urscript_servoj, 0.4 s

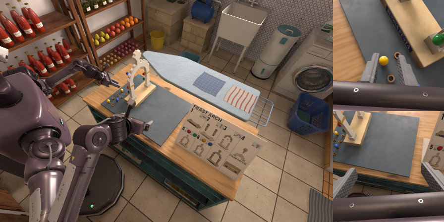R joints 59 105 -21 138 -61 25 -67, 412 -253 372, 58 41 -71, 57 -82 0, 110. L joints 0 38 5 120 -67 -43 -100, 516 250 104, 65 -20 -73, -20 -98 9, 31. Torso joints 781. Base. Camera 253 -610 968, 39 44 -81, 80 -60 6
servoj([1.0353, 1.8247, -0.3745, 2.4035, -1.0672, 0.4382, -1.1757]) # right
rq_move(0) # right
servoj([0.0067, 0.6665, 0.0941, 2.0954, -1.1724, -0.7567, -1.7385]) # left
rq_move(184) # left
set_torso([0.781])
set_base([0.000, 0.000, 0.0000])

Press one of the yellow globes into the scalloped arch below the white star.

servoj([1.0364, 1.8257, -0.3756, 2.4039, -1.0662, 0.4390, -1.1754]) # right
servoj([0.0036, 0.6749, -0.0155, 2.0274, -1.0266, -0.8365, -1.8905]) # left
